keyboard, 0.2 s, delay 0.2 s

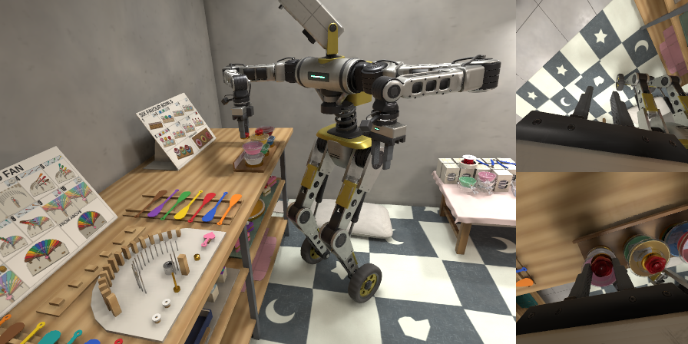R -94 403 1249, -1 100 0, 32 0 95, 37. L 320 386 813, 0 100 0, -42 0 91, 32. Base. Camera 552, -4 43 90, 100 9 0

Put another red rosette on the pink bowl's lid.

R> d4 r1 s3 x7
